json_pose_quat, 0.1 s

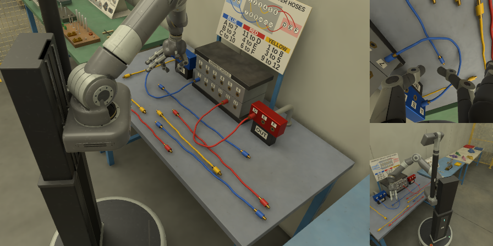R 356 542 146, -4 9 -100, -100 0 4, 29, tips 0 -27 176, 30 124 157, 0 25 178, -30 125 157. Base. Camera 228 -830 1026, 11 73 -67, 99 -10 5
{"arm": {"position": [0.356, 0.542, 0.146], "rotation": [0.016, -0.706, 0.706, 0.045], "gripper": 0.029, "thumb": [0.000, -0.027, 0.176], "index": [0.030, 0.124, 0.157], "middle": [0.000, 0.025, 0.178], "ring": [-0.030, 0.125, 0.157]}, "base": [0.000, 0.000, 0.000]}

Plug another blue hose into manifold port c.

{"arm": {"position": [0.343, 0.547, 0.135], "rotation": [0.014, -0.760, 0.649, 0.037], "index": [0.030, 0.125, 0.157]}}
